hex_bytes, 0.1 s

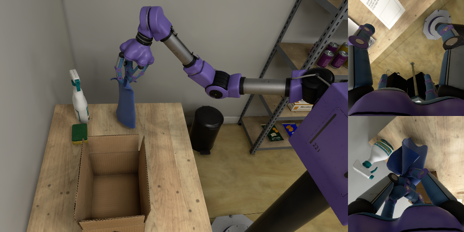R -111 661 793, -33 93 -16, 43 0 -90, 0, tips 0 23 142, 9 -1 177, 0 -24 101, -15 0 181. L 352 642 -31, 0 100 0, -21 0 98, 195, tips 0 110 179, 110 0 179, 0 -110 179, -110 0 179. Camera 940, 10 73 68, 99 -13 0

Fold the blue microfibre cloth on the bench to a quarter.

8087FF803800800800FF9800800800800800800800800800800800800800800800800800800000800800800800800800800800800800800800
